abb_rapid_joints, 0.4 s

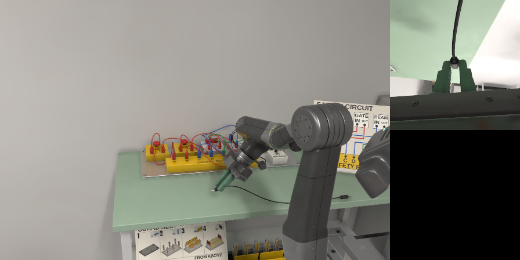R joints -8 13 93 39 72 75, 433 136 922, 0 60 -80, -98 -17 -13, 13. Torso joints 275. Base. Camera -498 411 1575, 89 -17 -41, -18 -98 2
MoveAbsJ [-8.2,12.7,93.0,38.7,72.5,74.7], vmax, fine, tool0;
g_MoveTo 12.6;
Set_torso [274.8];
Set_base [0.0,0.0,0.0];

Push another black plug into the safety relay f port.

MoveAbsJ [-9.6,13.5,84.2,27.4,75.0,69.1], vmax, fine, tool0;
g_MoveTo 0.0;
